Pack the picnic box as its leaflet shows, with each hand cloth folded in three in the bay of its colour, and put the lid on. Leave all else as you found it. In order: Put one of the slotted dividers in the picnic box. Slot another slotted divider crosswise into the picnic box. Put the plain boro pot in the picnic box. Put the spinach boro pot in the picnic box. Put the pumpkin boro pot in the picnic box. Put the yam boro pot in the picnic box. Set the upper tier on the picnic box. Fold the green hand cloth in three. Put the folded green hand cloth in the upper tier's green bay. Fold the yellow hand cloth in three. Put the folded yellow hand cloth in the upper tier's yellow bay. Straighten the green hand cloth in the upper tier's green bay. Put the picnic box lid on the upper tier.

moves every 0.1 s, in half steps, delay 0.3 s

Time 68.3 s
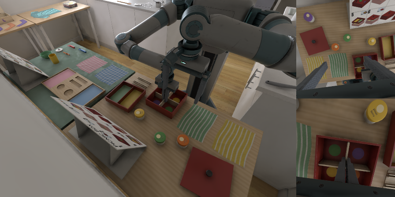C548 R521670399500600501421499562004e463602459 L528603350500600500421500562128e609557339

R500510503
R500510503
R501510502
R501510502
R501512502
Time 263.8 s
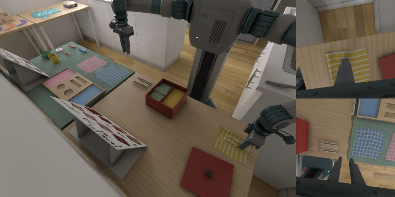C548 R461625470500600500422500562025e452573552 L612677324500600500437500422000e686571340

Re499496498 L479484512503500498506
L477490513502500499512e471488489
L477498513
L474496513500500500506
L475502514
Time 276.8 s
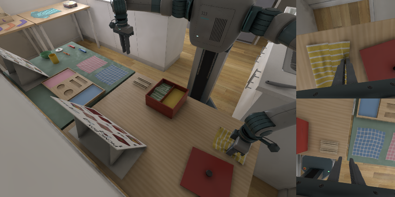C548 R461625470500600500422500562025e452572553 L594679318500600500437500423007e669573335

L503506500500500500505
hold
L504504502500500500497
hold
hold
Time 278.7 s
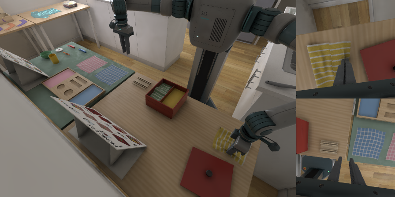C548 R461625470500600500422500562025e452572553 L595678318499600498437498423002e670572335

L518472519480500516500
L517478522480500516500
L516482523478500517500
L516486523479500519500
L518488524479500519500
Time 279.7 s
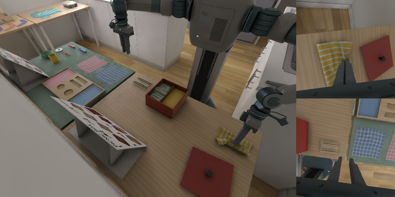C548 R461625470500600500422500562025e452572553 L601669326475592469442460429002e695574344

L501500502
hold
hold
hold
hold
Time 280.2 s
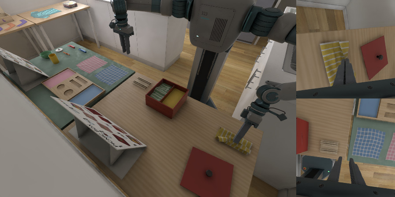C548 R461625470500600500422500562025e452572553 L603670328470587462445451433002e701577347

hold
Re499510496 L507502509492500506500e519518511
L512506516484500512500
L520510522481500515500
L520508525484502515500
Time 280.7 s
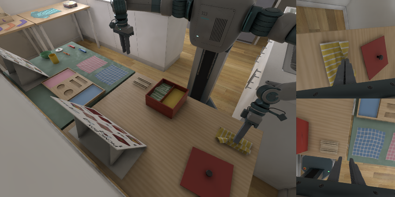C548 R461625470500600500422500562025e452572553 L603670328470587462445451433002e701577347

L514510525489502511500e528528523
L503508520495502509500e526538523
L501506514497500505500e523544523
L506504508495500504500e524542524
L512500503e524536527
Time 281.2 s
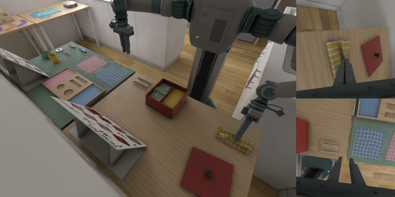C548 R461624470500600500422500562025e452573552 L606672333461579453449439439002e708582352

L511498501495500504500e522536528
L507498502e521536527
L505498503497500502500e516536523
hold
L504498502
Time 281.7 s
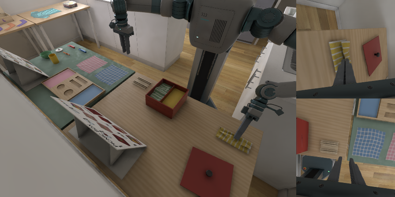C548 R461625470500600500422500562025e452573552 L607673334459577451451436441002e713591358

hold
hold
hold
hold
L501498502502498499514
L501498502503498498512
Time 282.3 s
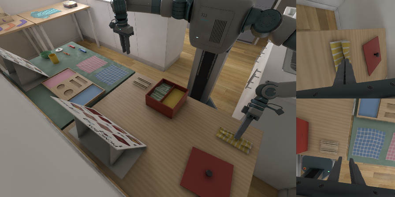C548 R461625470500600500422500562025e452573552 L608673334459576450451435441002e716595361

L500498503506500495500
L498500501508500491504
L500500503513500487500
L502500503516500488505
L504500505517500486500
L505502506517500486503
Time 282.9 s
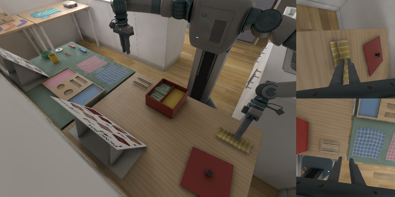C548 R461625470500600500422500562025e452573552 L608673334461579452450439439018e715595360

L505502506517500486500
L505500506517500486500
L505500506517500486500
L506500508517500486500
L507500509516500485500
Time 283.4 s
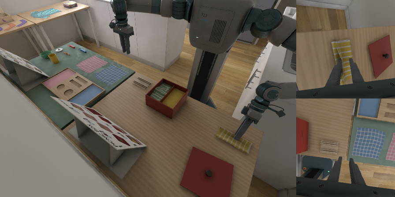C548 R461625470500600500422500562025e452573552 L608674335470588463444452432026e711595357

L509500508518500484500
L507500509517500486500
L509502511517500486500
L511502511517500486500
L513500513516500485500
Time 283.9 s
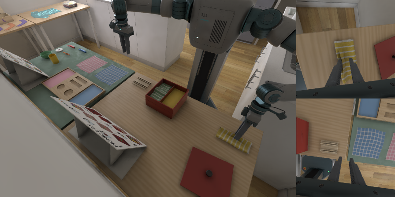C548 R461625470500600500422500562025e452573552 L610674337480595475440468427026e707596354

L512500516517500486500
L513498520517500486500
L516498520517500486500
L516496520516500485500
L514494517511500489500
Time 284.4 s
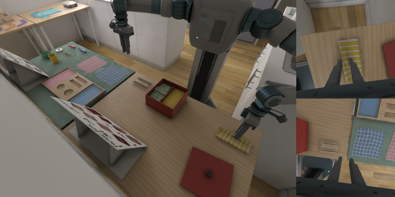C548 R461625470500600500422500562025e452573552 L612674339491599488437485424026e702598351

L512490516508500494500
L511486514
L509484511
L507482509
L506482508
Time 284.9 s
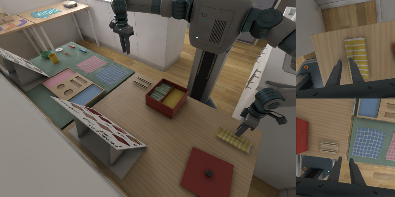C548 R461625470500600500422500562025e452573552 L614674343500600498437499423026e699598350

L506484508
L503486508
L504488505
L504492505
hold
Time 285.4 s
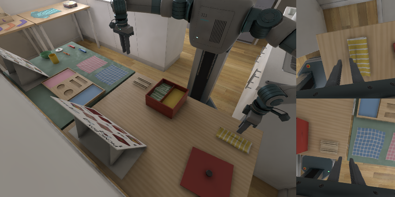C548 R461625470500600500422500562025e452573552 L616670345500600499437499423026e701596350

hold
hold
L500498500500504500500
L499498498500510500505
L493496498500522500500
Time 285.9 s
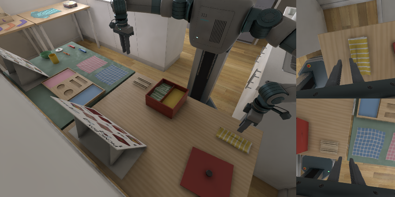C548 R461625470500600500422500562025e452573552 L616669346500600499437499423026e701596350

L489496496500530500500
L486496495500538500500
L486498495500540500500
L485496497500542500500
L485496497499542498504
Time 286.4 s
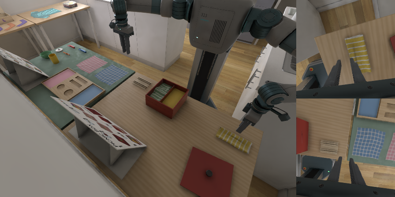C548 R461625470500600500422500562025e452573552 L615669345500600499427499432031e700596350

L485494497499542498500
L485496497500542500500
L485496497500542500500
L485496497500542500500
L483496498500542500500
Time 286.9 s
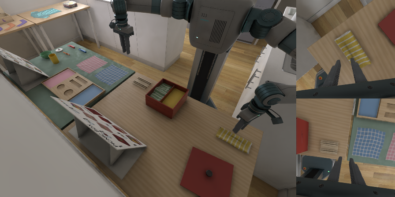C548 R461625470500600500422500562025e452573552 L611668344500600499409500459035e697597348

L485498497500542500505
L485500497500540500500
L485500497500540500500
L485500497500542500500
L485502497500542500500
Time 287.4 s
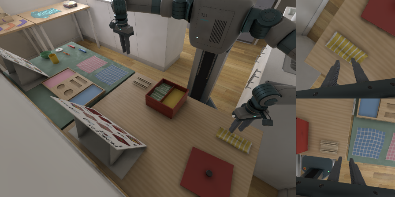C548 R461625470500600500422500562025e452573552 L608668343500600499400500491040e693598346

L485504497500542500500
L486504498500542500500
L486502498498542501500
L486502498498542501504
L486504495500540500500
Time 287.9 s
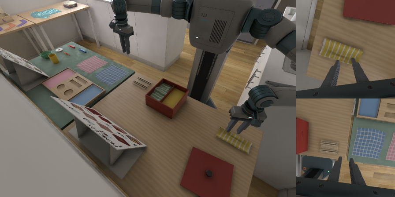C548 R461625470500600500422500562025e452573552 L604669342500600500403500523040e689599345

L486506495500540500500
L489510496500536500500
L490514497500530500500
L494522499500518500500
L497526502
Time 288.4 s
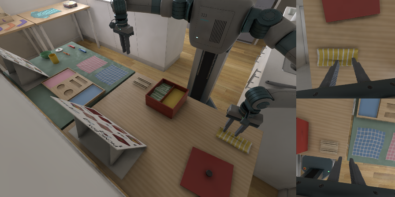C548 R461625470500600500422500562025e452573552 L601670341500600500415500552044e686600344

L500526503498502501503e493506501
L500522503
L501514502500500500495
L503508500
hold
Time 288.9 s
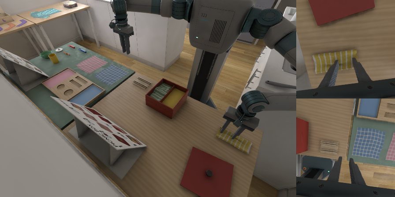C548 R461625470500600500422500562025e452573552 L599675341500600500421500561047e684602343

hold
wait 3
L500500500
L500504500
L501506502
L501506502
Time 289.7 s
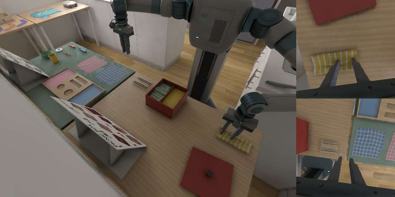C548 R461625470500600500422500562025e452573552 L600677341500600500421500561042e684602344

L501506502
L501506502
L501506502
hold
hold
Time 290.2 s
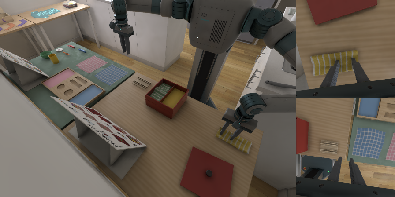C548 R461625470500600500422500562025e452573552 L599678341500600500421500561042e684603344

hold
L501504502
hold
hold
L503506500
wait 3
L501506502499500498496
hold
L501504502499500498497
L504504502500498500490
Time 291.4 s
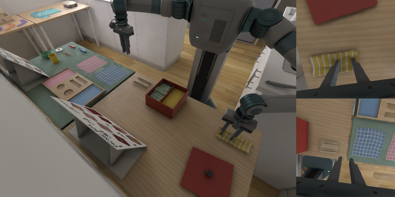C548 R461625470500600500422500562025e452573552 L599679341499600500421500561042e684603344

L504506502500498500497
L504506502500500500505
L504506502499500498500
L504504502
L504504502499500498497
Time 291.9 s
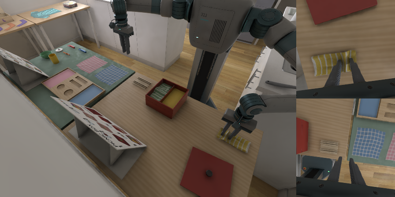C548 R461625470500600500422500562025e452573552 L599679341499600500421499561028e684603344

L504506502
L504506502500500500497
hold
L504506499499500498497
hold
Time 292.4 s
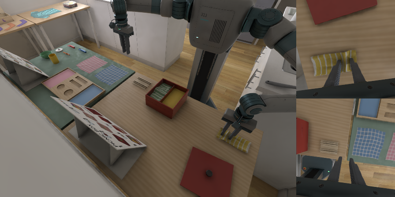C548 R461625470500600500422500562025e452573552 L599678341499600499421500561030e684603344

L503506500499500498497
hold
L504504502500500500497
hold
L506506501502500499497
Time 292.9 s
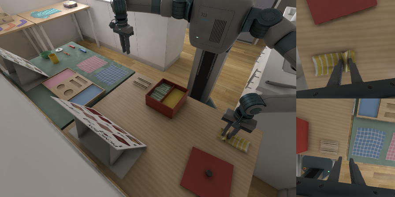C548 R461625470500600500422500562025e452573552 L599678341499600499421500561022e684603344

hold
L504506502499500498497
L504506502499500498500
L504506502499500498497
hold
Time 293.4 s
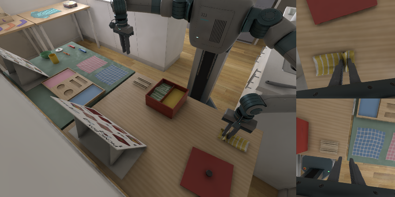C548 R461625470500600500422500562025e452573552 L599679341499600500421499561016e684603344

L503504500500500500497
hold
L503506500500500500497
hold
hold
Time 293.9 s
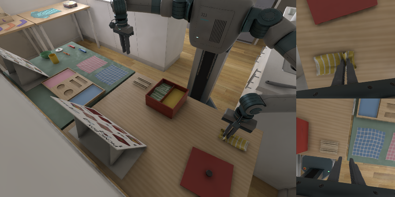C548 R461625470500600500422500562025e452573552 L599678341500600499421500561007e684603344

hold
L502506503500500500497
hold
hold
L502504503500500500504
hold
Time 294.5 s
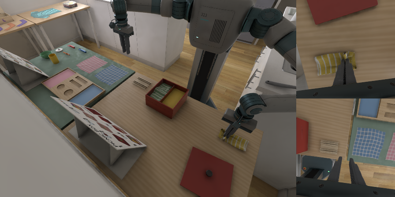C548 R461625470500600500422500562025e452573552 L599678341500600499421500561003e684603344

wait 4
L503498500
hold
L503492500
L501484502
L501476502503500500500
L501474502
L503474500
L503474500
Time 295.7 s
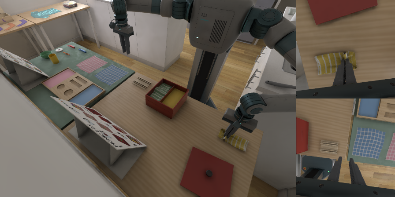C548 R461625470500600500422500562025e452573552 L600677341500600499421500561003e684602344

L503480500
L501486502
hold
hold
hold
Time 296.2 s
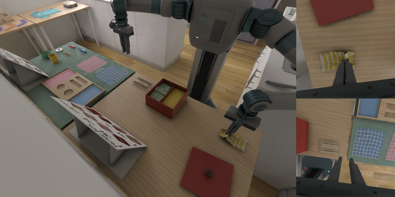C548 R461625470500600500422500562025e452573552 L600672341499600500421499561003e685600343

L500492500
L502484499
L502472499500498500500
L503462500500496500500
L504454499500496500500
L506450498500496500500
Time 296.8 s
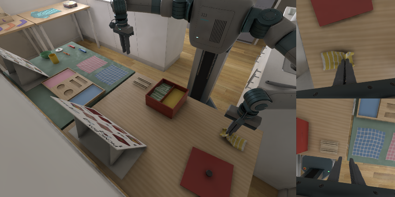C548 R461625470500600500422500562025e452573552 L600670341500600501421499561003e685600343

L507450499500494500500
L505450503500494500500
L503450510500494500500
L500450516500492500500
L497454525502484499500
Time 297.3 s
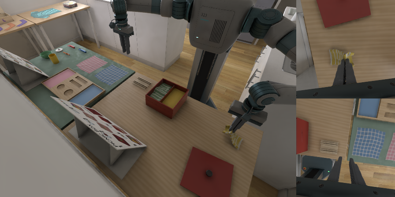C548 R461625470500600500422500562025e452573552 L600661340499600500419499558003e685596342

L493458533502474499500
L488464543502468499500
L484468548500464500500
L479474554500464500500
L479476554500464500500
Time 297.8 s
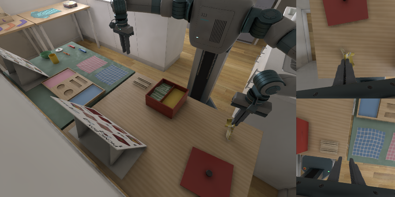C548 R461625470500600500422500562025e452573552 L600651344500600501413499550003e684593341

L477476556500466500500
L477474556502466499500
L477474558502466499500e451494485
L476474557500464500500e454480483
L476478560501464502500e452472484
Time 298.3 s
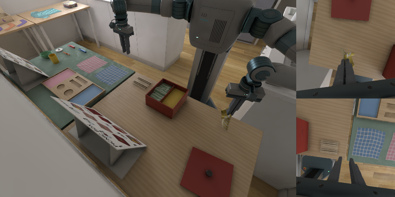C548 R461625470500600500422500562025e452573552 L595645355500600500403500524003e677593339

L477482561501464502500
L476486564503466500500
L476488564502466499500e437484488
L474490564500466500500e435472488
L472490565500466500500
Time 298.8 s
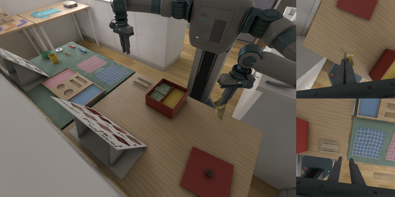C548 R461625470500600500422500562025e452573552 L590640368500600500400500497003e666589335

L473494567501466502500
L473494567503466500500
L474496564500466500500
L474498564500466500500e417498501
L474498564500468500500e417486504
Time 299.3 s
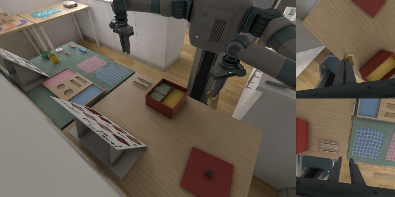C548 R461625470500600500422500562025e452573552 L583638382500600500404500471003e651586333

L472496565501468502500e418466506
L468492563501466502500
L468492560503466500500
L469494557503470500500
L469498555500474500500e421492519
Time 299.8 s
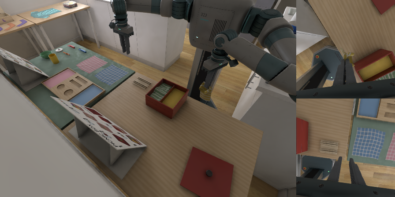C548 R461625470500600500422500562025e452573552 L577637397500600500415500448003e632583334

L467500549500480500500
L465498543500486500500
L463498537501488502500
L464500536501490502500
L464500536501490502500
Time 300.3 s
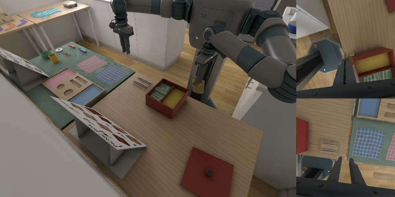C548 R461625470500600500422500562025e452574552 L569637409500600500428500430003e613580338

L466500537500490500500
L466500534498490501500
L471500531500492503500
L477500523501494502500
L485500520501496502500
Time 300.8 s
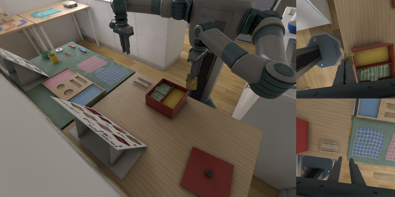C548 R461625470500600500422500562025e452574552 L561637417500600501434501425003e600580343

L490500513500496500500
L493500508
L498498504
L501498502
hold
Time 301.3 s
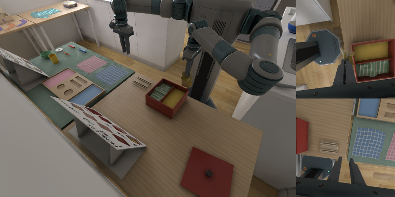C548 R461625470500600500422500562025e452574552 L555637423500600500438500422003e592580347

hold
hold
hold
hold
hold
